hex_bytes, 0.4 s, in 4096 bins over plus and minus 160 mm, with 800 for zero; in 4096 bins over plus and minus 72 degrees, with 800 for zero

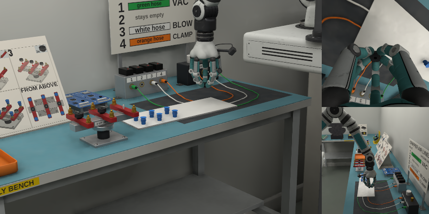R 142 443 1831, -1 100 0, -98 -1 -21, 18, tips 0 -18 147, 17 -5 147, 10 13 146, -9 13 146, -16 -6 147. Camera 1399, -1 28 96, 100 3 0

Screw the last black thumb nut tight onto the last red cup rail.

AACB8759A801808427FA6800800800800800800800800800800800800800800800
